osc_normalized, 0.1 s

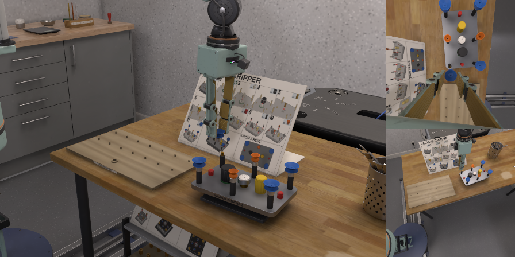R 802 424 177, -2 -3 -100, -12 -99 3, 38. Base. Camera 1532 -523 650, -61 70 -37, 75 66 0

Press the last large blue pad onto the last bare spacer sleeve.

[0.015, -0.005, -0.036, 0.000, 0.000, 0.000, 0.67, 0.000, 0.000, 0.000]
